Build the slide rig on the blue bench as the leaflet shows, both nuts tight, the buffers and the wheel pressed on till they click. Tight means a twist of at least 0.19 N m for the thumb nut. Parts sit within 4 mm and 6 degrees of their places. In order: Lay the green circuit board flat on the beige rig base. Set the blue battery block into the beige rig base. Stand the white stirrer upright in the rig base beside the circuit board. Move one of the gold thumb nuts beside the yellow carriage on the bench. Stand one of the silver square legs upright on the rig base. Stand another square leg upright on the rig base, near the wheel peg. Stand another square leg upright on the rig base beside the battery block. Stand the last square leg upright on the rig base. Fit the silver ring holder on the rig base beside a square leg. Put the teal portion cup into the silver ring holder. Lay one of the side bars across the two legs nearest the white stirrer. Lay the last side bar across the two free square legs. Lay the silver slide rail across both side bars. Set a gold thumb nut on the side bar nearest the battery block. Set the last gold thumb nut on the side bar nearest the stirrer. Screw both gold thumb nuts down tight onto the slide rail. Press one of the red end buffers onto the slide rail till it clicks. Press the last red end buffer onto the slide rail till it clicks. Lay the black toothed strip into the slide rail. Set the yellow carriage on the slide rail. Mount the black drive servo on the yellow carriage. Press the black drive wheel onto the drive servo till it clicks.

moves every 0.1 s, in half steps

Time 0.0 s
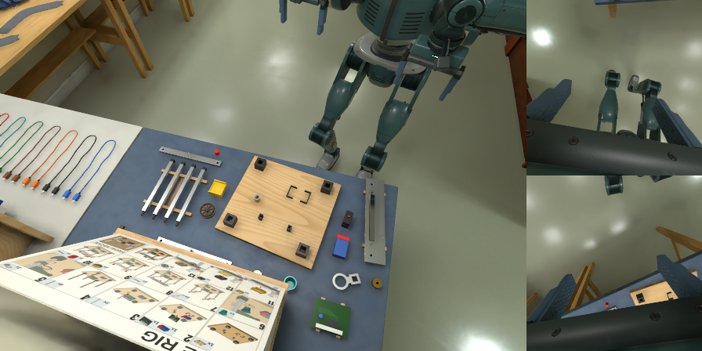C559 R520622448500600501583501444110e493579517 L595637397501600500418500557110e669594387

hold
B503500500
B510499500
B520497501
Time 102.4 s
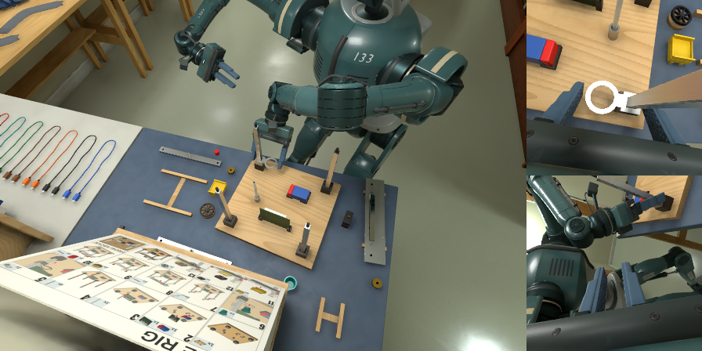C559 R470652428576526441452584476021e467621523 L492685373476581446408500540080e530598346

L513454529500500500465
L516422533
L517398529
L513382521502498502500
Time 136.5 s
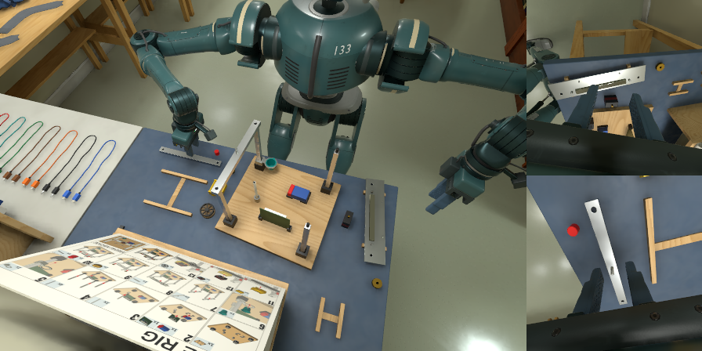C559 R431684387482598505469499405031e402630448 L589656322472595487452474416044e659622379

R460554532509498520500 L500500500
R477542517505500510500
R490524507502500504500
hold
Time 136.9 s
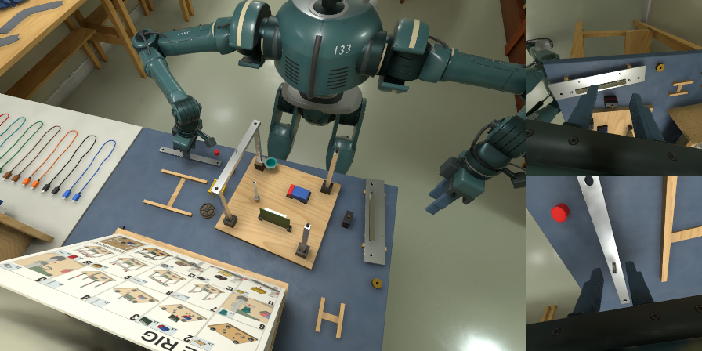C559 R426691390475597508470500405031e402632450 L589656322472595487451474417044e659622379

hold
hold
R496508500
R494520502
R492530504
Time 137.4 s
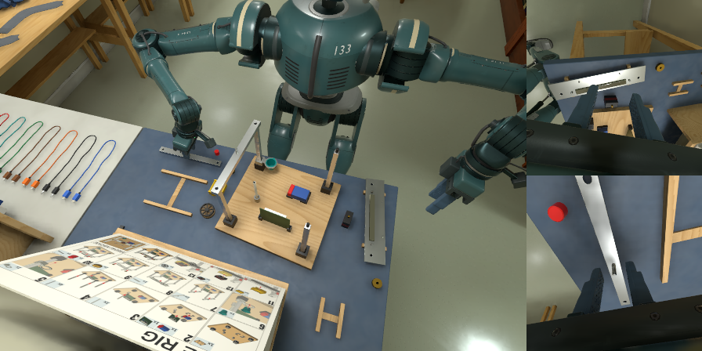C559 R425693390475597508470500405031e402632451 L589656322472595487451474417044e659622379

R492532504
R492528504
R494522504
hold
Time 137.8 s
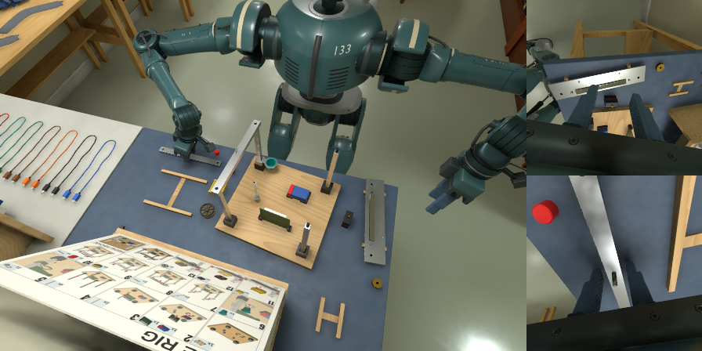C559 R424699391475597508470500405031e402633452 L589656322472595487451474417044e659622379

R500504500
hold
R500500500502500500469
hold
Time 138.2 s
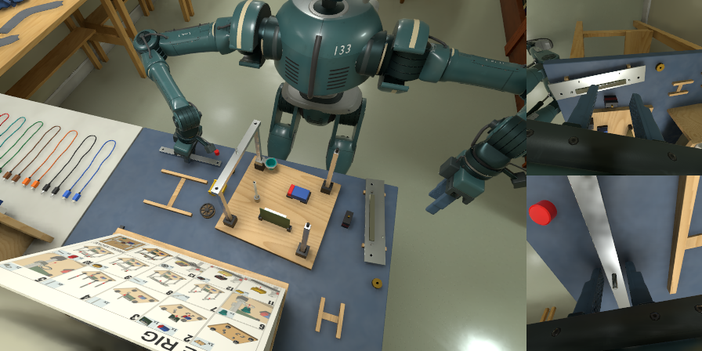C559 R424699391475596508470501405026e402633452 L589656322472595487451474417044e659622379

R500500500500500500500
hold
hold
hold
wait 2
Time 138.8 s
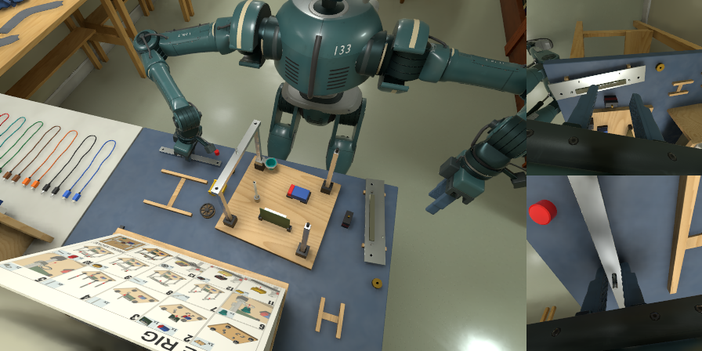C559 R424699391475596508470501405019e402633452 L589656322472595487451474417044e659622379

R502476498500498500500
R506448496500494500500
R519422487500486498500e497478490
R533406480500478496500
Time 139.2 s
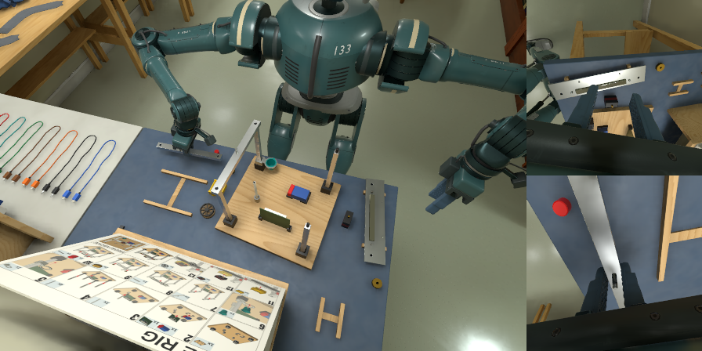C559 R426687389475597507477501403019e402631451 L589656322472595487451474417044e659622379

R544396470500472496500
R550394468502468496500
R552394467502466496500
R552392465500466496500e505450436 Le502500500
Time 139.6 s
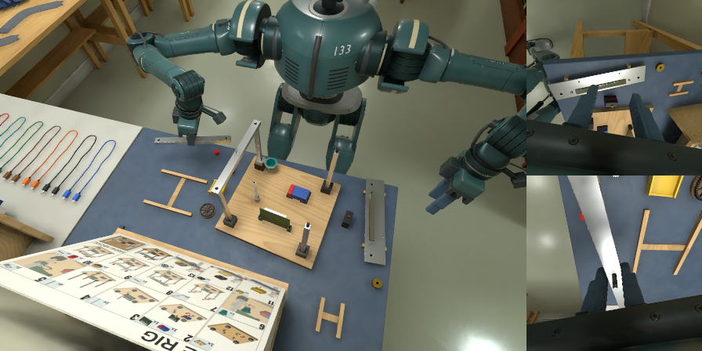C559 R437665382477597502500502400019e402627440 L589656322472595487451474417044e659622379

R552394467500466496500e509426442
R554392467500466496500e517408447
R556396465500466496500e524400453
R562398459498466498500e534390458
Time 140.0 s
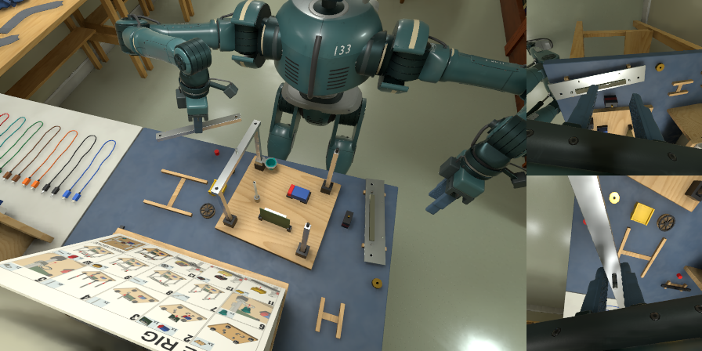C559 R448643375480598497525502403019e405609429 L589656322472595487451474417044e658622379

R572410454498466498500e546390456
R585426446498466498500e558396453
R595450439498466500500e563418439
R599472435498466500500e564448425
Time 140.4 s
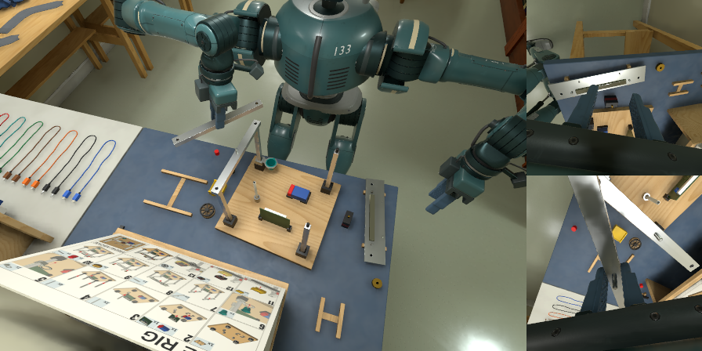C559 R467629364482598491548501412019e417588418 L589656322472595487451474417044e658622379

R604488433498466500500
R608498431496466500500
R608504431496466500500
R608506431496466500500e580494426
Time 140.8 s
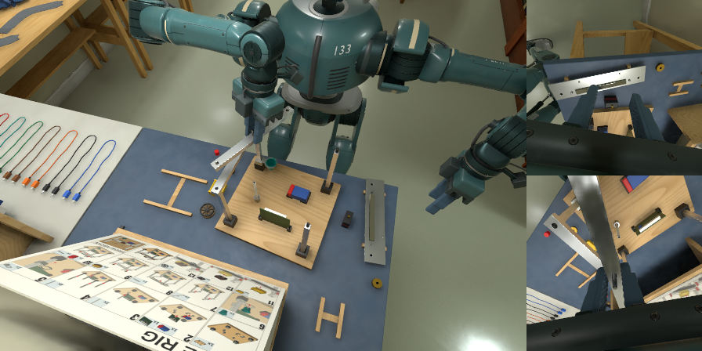C559 R490629350485598486568500427019e433583401 L589656322472595487451474417044e659622379

R606510433496466502500e584496432
R606514433496466502500e587504436
R608518431496464502500e591512439
R604520433496466502500e591516447
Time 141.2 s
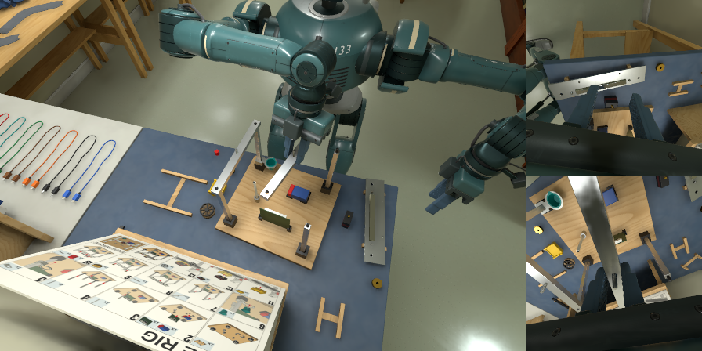C559 R512632337487597481584500446019e452584388 L589656322472595487451474417044e658622379

R591520441496470502500
R577522450496476502500
R550526466496484502500
R525528481
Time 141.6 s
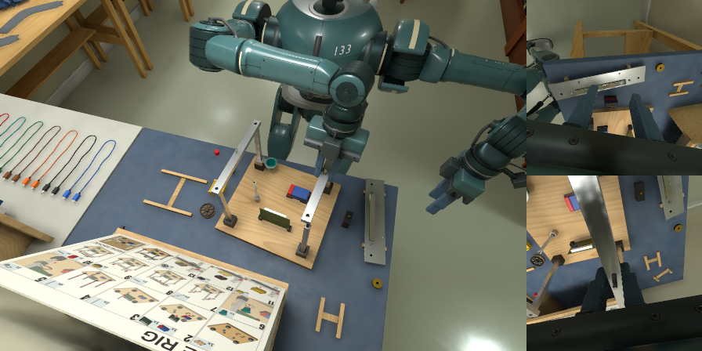C559 R527637329489597477591501459019e467587381 L589656322472595487451474417044e659622379

R506520492
R500508498
R500500500500498500500
hold
